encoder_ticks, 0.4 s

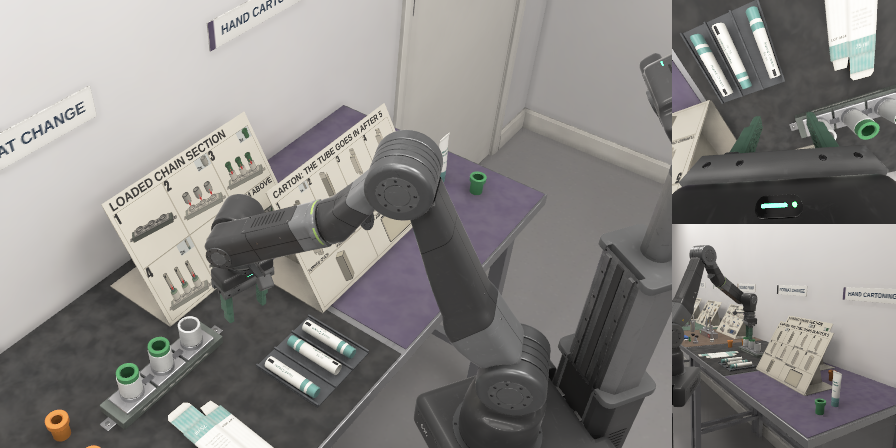R joints 37 37 82 0 61 36, 434 -358 150, 1 0 -100, 95 30 1, 64. Torso joints 501. Base. Camera 669 663 1307, -28 -69 -67, -93 37 2
2464,2468,2980,2050,2738,2458,64,501,0,0,2048

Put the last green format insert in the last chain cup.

2545,2384,3123,2043,2687,2371,67,501,0,0,2048
